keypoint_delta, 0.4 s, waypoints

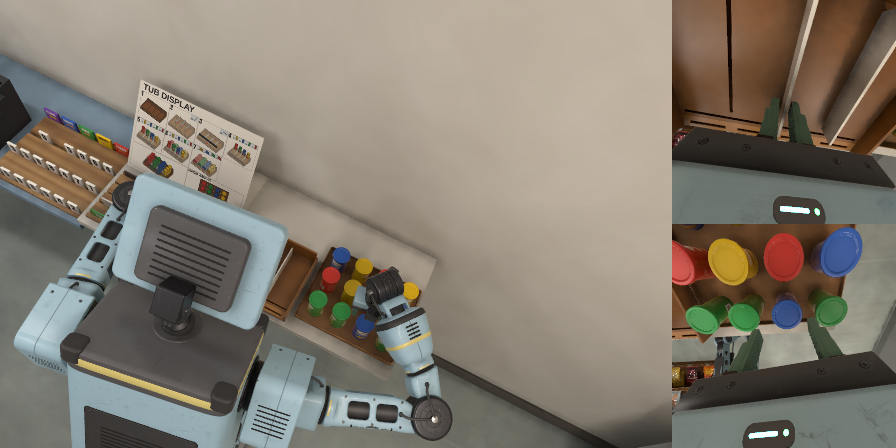R 282 1334 470, 0 100 0, 96 0 -28, 63. L -49 1440 634, 0 100 1, 90 0 -43, 14. Base. Camera 2335, 13 86 49, 99 -14 0

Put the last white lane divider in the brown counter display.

R500500500500500500500500500 L472452513512500500489500498 B500500500
